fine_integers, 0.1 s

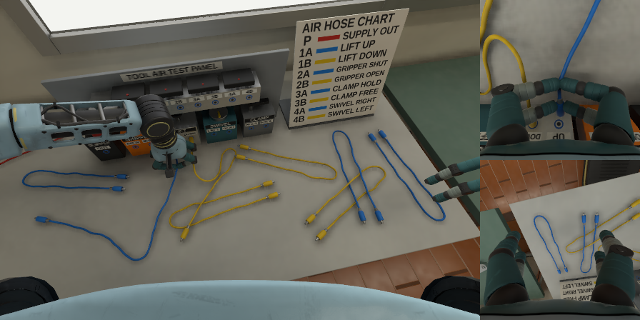R 302 -450 191, 0 0 -100, 0 100 0, 112, tips 19 -66 131, 19 66 131, -19 66 131, -19 -66 131. L 452 177 29, 8 2 -100, -19 98 0, 0, tips 19 6 108, 19 -7 108, -19 -11 107, -19 12 107. Base. Head 0 60. Camera 120 -1 614, 51 0 -86, 0 -100 0
30193,-45035,19105,27,-31409,0,11170,1859,-6603,13108,1857,6596,13111,-1857,6590,13113,-1857,-6595,13111,45171,17741,2866,-2993,30457,150,0,1860,629,10817,1857,-671,10753,-1857,-1073,10707,-1857,1155,10679,0,0,0,-19,10396

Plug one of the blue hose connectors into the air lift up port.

30234,-45066,19074,28,-31411,-1,11170,1859,-6583,13116,1857,6567,13123,-1857,6567,13122,-1857,-6567,13123,45575,17771,2823,-2986,30380,149,17,1864,-240,10116,1857,546,9692,-1857,191,9718,-1857,-26,9795,-14,0,1,-21,10394
